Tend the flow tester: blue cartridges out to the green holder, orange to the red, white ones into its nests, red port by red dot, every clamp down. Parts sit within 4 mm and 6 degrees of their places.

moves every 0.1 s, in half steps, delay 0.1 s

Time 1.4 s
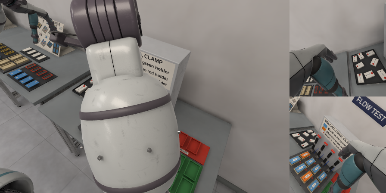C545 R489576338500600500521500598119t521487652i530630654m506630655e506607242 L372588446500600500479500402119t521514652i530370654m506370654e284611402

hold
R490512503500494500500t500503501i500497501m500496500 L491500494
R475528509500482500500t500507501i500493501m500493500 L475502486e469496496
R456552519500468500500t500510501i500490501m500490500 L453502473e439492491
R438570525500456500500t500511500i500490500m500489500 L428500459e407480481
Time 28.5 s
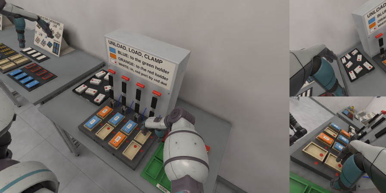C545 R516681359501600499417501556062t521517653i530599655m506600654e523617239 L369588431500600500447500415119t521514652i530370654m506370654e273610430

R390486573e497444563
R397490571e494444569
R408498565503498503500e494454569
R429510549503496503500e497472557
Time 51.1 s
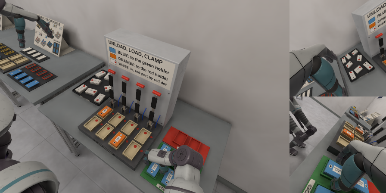C545 R524698324500600500418500557062t521517653i530599655m506600654e513660209 L369588431500600500447500415119t521514652i530370654m506370654e273610430

R467444519
R438440538500498500500
R410446555
R393458565500498500500
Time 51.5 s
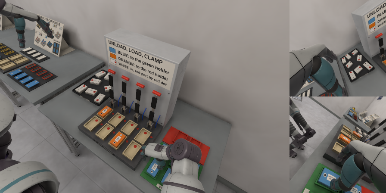C545 R517687327500600500418500557062t521517653i530599655m506600654e515655211 L369588431500600500447500415119t521514652i530370654m506370654e273610430

R388468572500498500500
R388476576e522404554
R391482580501498503500e521404566
R394488579e518406576
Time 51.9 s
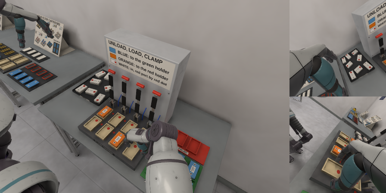C545 R495680341501600499417502556062t521517653i530599655m506600654e519637220 L369588431500600500447500415119t521514652i530370654m506370654e273610430

R399492570504498501500
R419506554504498501500
R448522533
R476524516
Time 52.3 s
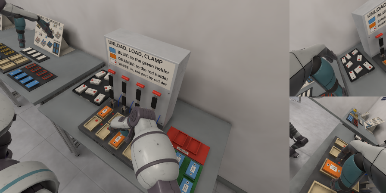C545 R476679355501600499416502554062t521517653i530599655m506600654e522618236 L369588431500600500447500415119t521514652i530370654m506370654e273610430

R493516506
hold
R500500500
hold
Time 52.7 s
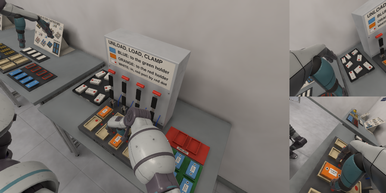C545 R473682357500600500416501554062t521517653i530599655m506600654e522617238 L369588431500600500447500415119t521514652i530370654m506370654e273610430

R500502500
R499520502
R497538501t500503501i499498500m500499501
R498542499t500506501i499495500m500495501
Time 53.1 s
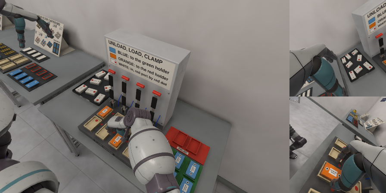C545 R472683358500600500416500554062t521517653i530599655m506600654e523617238 L369588431500600500447500415119t521514652i530370654m506370654e273610430

R501534498t500509500i500491500m500492500
R501518496t500511500i500490500m500490500
Rt500504500i500494500m500494500
Rt500498500i500499500m500494500
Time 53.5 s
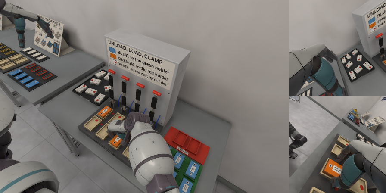C545 R472690357500600500416500554048t521524654i530592655m506593655e523619239 L369588431500600500447500415119t521514652i530370654m506370654e273610430

R500500500t501504499i500495499m500498499
R501486498t501512497i500492498m500496498
R501470498t502519497i500488498m500494498
R501454498t502518496i500488497
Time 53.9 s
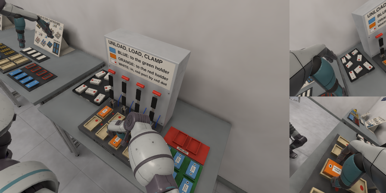C545 R472689357500600500416500554046t521524653i530590655m506592655e523619239 L369588431500600500447500415119t521514652i530370654m506370654e272610430

R498450499t502518497i500487498m500494499
R498466499
hold
hold
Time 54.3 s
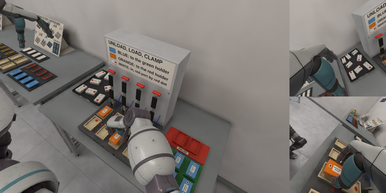C545 R472680357500600500416500554045t521525653i530590655m506591655e522617237 L369588431500600500447500415119t521514652i530370654m506370654e273610430

hold
R521492502
R544486502
R578490503
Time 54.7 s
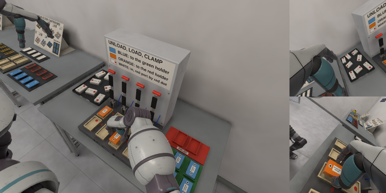C545 R473680357500600500416500554045t521525653i530590655m506591655e522617237 L369588431500600500447500415119t521514652i530370654m506370654e273610430

R603500502
R618504501
R623504499
R623504499
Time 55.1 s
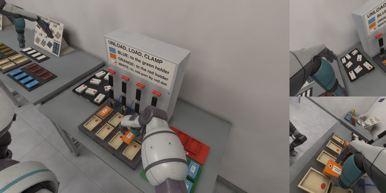C545 R492679357500600500416499554045t521525653i530590655m506591655e522621235 L369588431500600500447500415119t521514652i530370654m506370654e272610430

R624506497
R630508504
R634510510
R634510510
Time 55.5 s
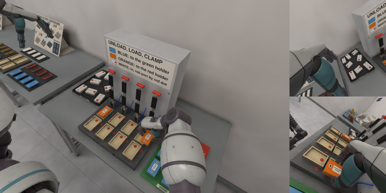C545 R517680357499600501416499554045t521525653i530590655m506591655e523622237 L369588431500600500447500415119t521514652i530370654m506370654e273610430

R631510506
R626510502499502497500
R625512500
R630514497
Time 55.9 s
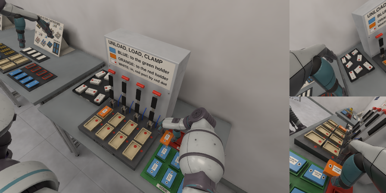C545 R544682359499600500416499554045t521525653i530590655m506591655e525619247 L369588431500600500447500415119t521514652i530370654m506370654e273610430

R634516499
R630520502
R619524504
R591530504
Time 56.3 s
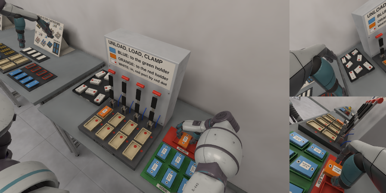C545 R570685358499600501416498555045t521525653i530590655m506591655e527619261 L369588431500600500447500415119t521514652i530370654m506370654e273610430

R559532502e507528552
R528534500e508528524
R509530499e504522501
R500518500
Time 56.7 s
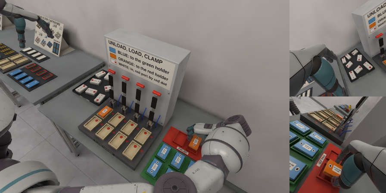C545 R583691358499600500416499555045t521525653i530590655m506591655e529624273 L369588431500600500447500415119t521514652i530370654m506370654e273610430

hold
hold
R498508499
R496516499t500514498i499490498m501496499
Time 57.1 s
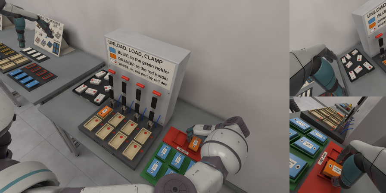C545 R583694358500600500416500555045t521525653i530590655m506591655e529626273 L369588431500600500447500415119t521514652i530370654m506370654e273610430

R496524499t500505499i500497499m500499499
R497522501t500499500i500501500m500501500
R497516501
Ri500501500m500501500
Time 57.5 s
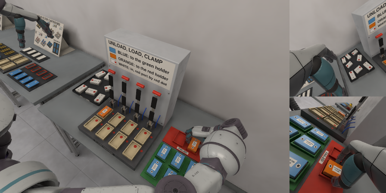C545 R583698358500600500416500555047t521524653i530591655m506592654e529627272 L369588431500600500447500415119t521514652i530370654m506370654e273610430

Rt501500500i500501500m500501500
Rt500498500i500503500m500503500
R500500500t500494500i500507500m500506500
Rt500492500i500507500m500507500
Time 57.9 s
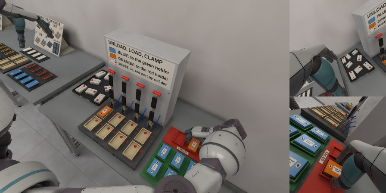C545 R583698358500600500416500555051t521522653i530592655m506593655e529627272 L369588431500600500447500415119t521514652i530370654m506370654e273610430

Rt501495500m500504500
Rt500499500
R500490500t500501500
R498472499
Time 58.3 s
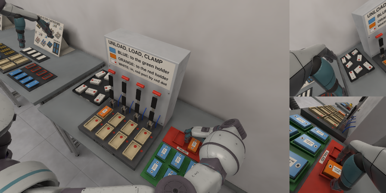C545 R583698358500600500416500555063t521516653i530599655m506599655e529627272 L369588431500600500447500415119t521514652i530370654m506370654e273610430

R486456497
R465452495
R435456491
R404458488
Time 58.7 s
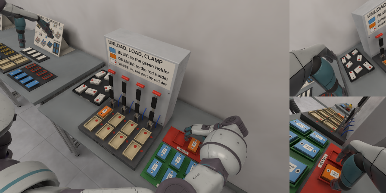C545 R580691358500600500416500555062t521516653i530599655m506599655e529624268 L369588431500600500447500415119t521514652i530370654m506370654e273610430

R381462485
R374468487
R371474494
R372480503
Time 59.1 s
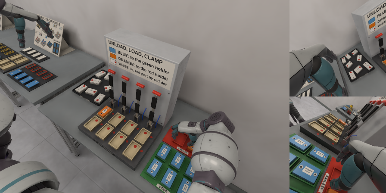C545 R558684355501600500416501555062t521516653i530599655m506599655e526622250 L369588431500600500447500415119t521514652i530370654m506370654e273610430

R369484515
R368492523
R369494532
R374492541501502503500
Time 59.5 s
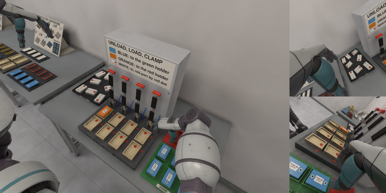C545 R532680358502600500416501555062t521516653i530599655m506599655e525623241 L369588431500600500447500415119t521514652i530370654m506370654e273610430

R378492549
R376496552
R378498559
R384496566
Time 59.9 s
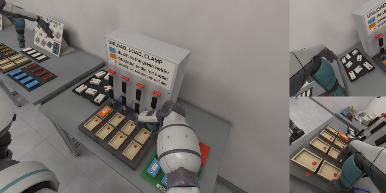C545 R507679366501600500417501556062t521516653i530599655m506599655e524618245 L369588431500600500447500415119t521514652i530370654m506370654e273610430

R387496569
R386498571501502503500
R385498573
R388498578
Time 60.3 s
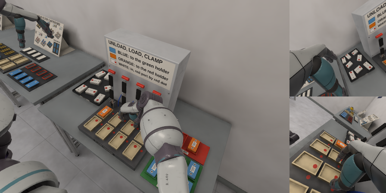C545 R483678380501600499417501556062t521516653i530599655m506599655e524608259 L369588431500600500447500415119t521514652i530370654m506370654e273610430

R389500579
R389504575502498501500
R395508570
R406510569501496503500e486500600
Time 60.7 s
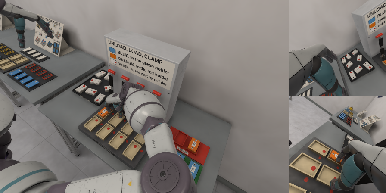C545 R461678395501600499417501556062t521516653i530599655m506599655e520598280 L369588431500600500447500415119t521514652i530370654m506370654e273610430

R428516558e493516583
R452524539503498503500e499524558
R474522522e500518532
Re505516510
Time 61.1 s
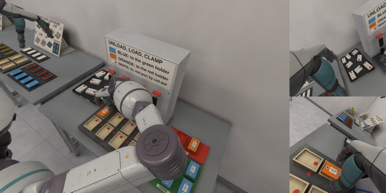C545 R446681406501600499416501554062t521516653i530599655m506599655e517598297 L369588431500600500447500415119t521514652i530370654m506370654e273610430

hold
R500500500
hold
R500504500
